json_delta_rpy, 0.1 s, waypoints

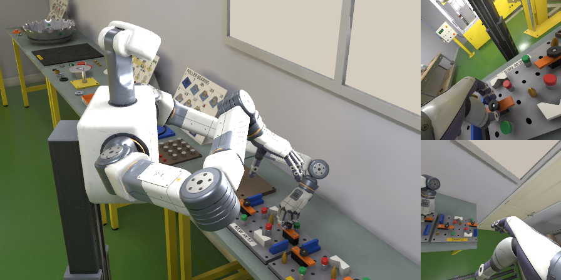R 461 -151 454, 0 0 -100, 100 0 0, 96, tips 15 -12 123, 21 106 124, 4 106 125, -13 107 122, -28 104 102. L 566 164 66, -2 -1 -100, 83 56 -3, 24, tips 16 -26 125, 24 -65 126, 6 -65 125, -10 -42 56, -22 -42 51. Base. Camera 295 -1302 1126, 0 90 -44, 100 0 -1

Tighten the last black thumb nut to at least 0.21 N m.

{"right": {"position": {"x": -0.2, "y": 0.7, "z": 0.3}, "thumb": {"thumb_x": -0.1, "thumb_y": 0.0, "thumb_z": 0.0}}, "left": {"position": {"x": 1.0, "y": 1.1, "z": -1.0}, "rotation": {"roll": 0.5, "pitch": -0.1, "yaw": 14.0}, "grip": 0.38, "thumb": {"thumb_x": -1.0, "thumb_y": 7.0, "thumb_z": 0.0}, "index": {"index_x": 0.0, "index_y": -8.0, "index_z": 0.0}, "middle": {"middle_x": 0.0, "middle_y": -9.0, "middle_z": 0.0}, "ring": {"ring_x": 0.0, "ring_y": 0.0, "ring_z": 3.0}, "little": {"little_x": 0.0, "little_y": 1.0, "little_z": 4.0}}, "base": {"forward": -0.4, "left": 0.8, "turn_left": 0.0}}
